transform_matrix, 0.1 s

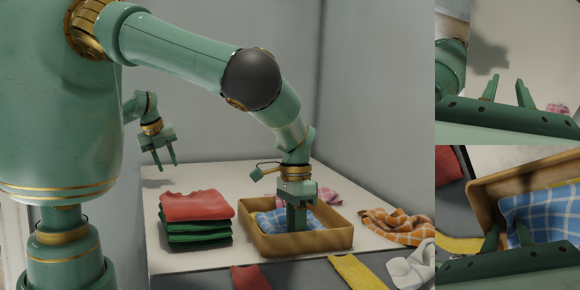R 375 -444 832, -7 -16 -99, 40 90 -17, 35. L 344 68 870, 33 -3 -94, 86 -39 32, 36. Base. Camera -233 -977 1222, 58 78 -24, 81 -59 1
right matrix: -0.913 0.402 -0.067 0.375 0.408 0.900 -0.156 -0.444 -0.003 -0.170 -0.985 0.832; gripper: 0.035
left matrix: 0.376 0.864 0.334 0.344 0.921 -0.388 -0.033 0.068 0.101 0.320 -0.942 0.870; gripper: 0.036
base: 0.000 0.000 0.000

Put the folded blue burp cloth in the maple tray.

right matrix: -0.913 0.403 -0.066 0.375 0.408 0.899 -0.157 -0.445 -0.003 -0.170 -0.985 0.828
left matrix: 0.376 0.865 0.333 0.344 0.921 -0.388 -0.034 0.068 0.100 0.320 -0.942 0.870
